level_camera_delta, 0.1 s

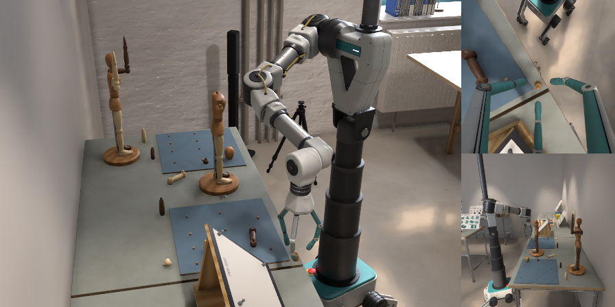R 193 1013 1299, 0 100 0, 66 0 -75, 60, tips 0 -36 199, 32 19 200, -32 18 200. Base. Camera 1050, 0 47 88, 100 0 0

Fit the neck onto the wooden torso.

R500506499500500500478t500512500i489494500m511494500 B500500500
